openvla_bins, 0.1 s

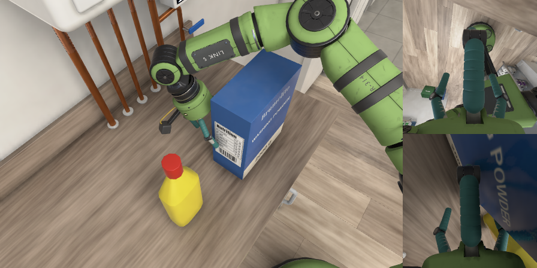R 36 -14 696, 46 55 70, 79 11 -61, 102. L 24 259 245, 6 56 83, -10 -82 56, 102. Camera 669, -6 -56 -82

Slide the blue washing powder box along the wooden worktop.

133 126 129 128 128 128 255 128 128 128 128 128 128 255
